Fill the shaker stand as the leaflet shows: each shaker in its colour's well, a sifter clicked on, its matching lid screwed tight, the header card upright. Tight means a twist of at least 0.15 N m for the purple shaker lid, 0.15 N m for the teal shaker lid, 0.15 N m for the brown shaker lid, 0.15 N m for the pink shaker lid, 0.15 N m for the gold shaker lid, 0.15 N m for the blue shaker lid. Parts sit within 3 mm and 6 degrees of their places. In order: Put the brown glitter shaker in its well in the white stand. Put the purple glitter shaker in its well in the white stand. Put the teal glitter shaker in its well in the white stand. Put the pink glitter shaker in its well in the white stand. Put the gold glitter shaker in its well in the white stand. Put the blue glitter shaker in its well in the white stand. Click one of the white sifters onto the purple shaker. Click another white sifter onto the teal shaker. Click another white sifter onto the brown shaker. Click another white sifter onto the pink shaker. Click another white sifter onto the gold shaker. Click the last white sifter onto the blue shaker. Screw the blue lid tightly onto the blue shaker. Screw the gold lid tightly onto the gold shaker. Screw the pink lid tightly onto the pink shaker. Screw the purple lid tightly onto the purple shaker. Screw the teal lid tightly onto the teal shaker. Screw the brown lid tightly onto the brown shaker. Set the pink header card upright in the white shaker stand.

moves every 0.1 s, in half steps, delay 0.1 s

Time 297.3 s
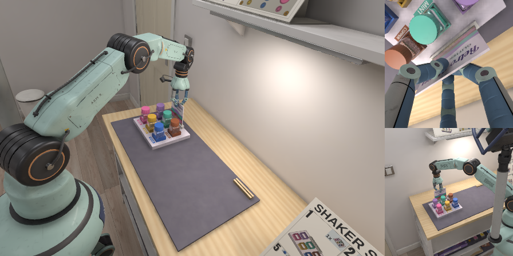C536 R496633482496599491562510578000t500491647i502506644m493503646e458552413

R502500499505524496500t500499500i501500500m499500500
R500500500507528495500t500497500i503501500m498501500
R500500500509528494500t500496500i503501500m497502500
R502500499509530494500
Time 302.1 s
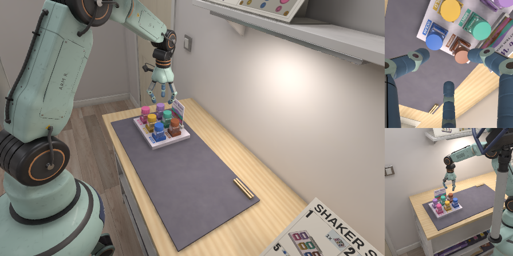C536 R480612454500600500584500554058t500463647i532518647m468518647e442514384

R548488575t500507498i492496498m508495498
R553466588t500499501i501501501m499500501
R550460590t500499501m498501501
R545486579t500497501
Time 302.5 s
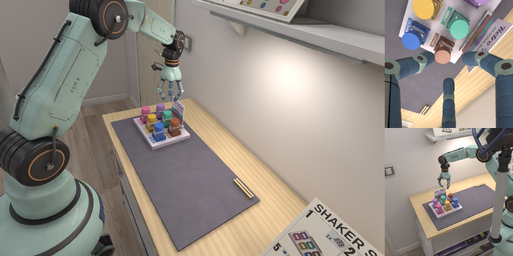C536 R488612467500600500584501554043t500470646i525515645m475514646e449524395

R540526566
R525572541
R510600515
R502592499
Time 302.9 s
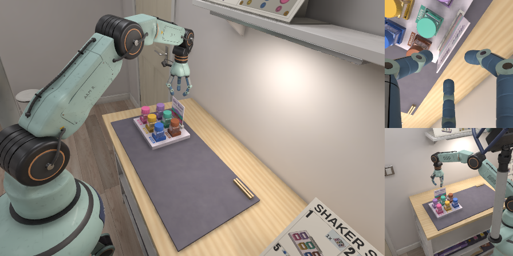C536 R496617481499600499584501554050t500467647i528517647m471516647e455540407

R498568496
R498534496
R499512498
hold
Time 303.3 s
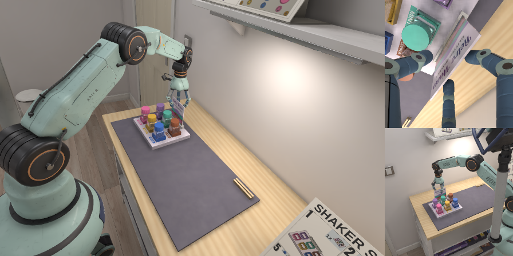C536 R496632481500600500584500554050t500467647i528517647m471516647e456543409

hold
Rt500512500i490494500m511494500
hold
Rt500513500i489494500m512494500
Rm506497499
